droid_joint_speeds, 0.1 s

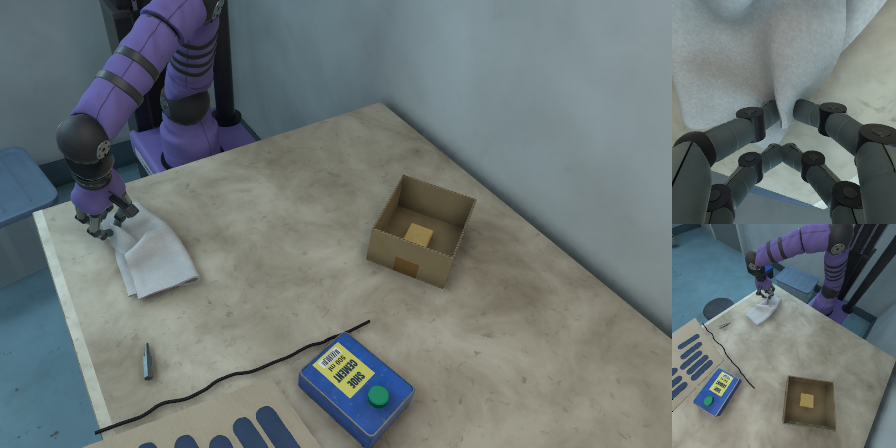R joints -4 26 -58 105 10 72 7, 331 -282 33, -27 1 -96, 42 -90 -13, 4, tips 18 -8 147, 18 13 146, -18 4 148, -18 -7 148. Torso joints 260. Camera 1158 -376 801, -55 44 -71, 56 83 8

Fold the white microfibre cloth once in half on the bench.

[-0.10, -0.13, -0.06, 0.00, -0.10, 0.09, 0.06, 1.00, 0.000, 0.000, 0.000, 0.000, 0.000, 0.000, 0.000, 0.000, 0.000, 0.000, 0.000, 0.000, 0.000]
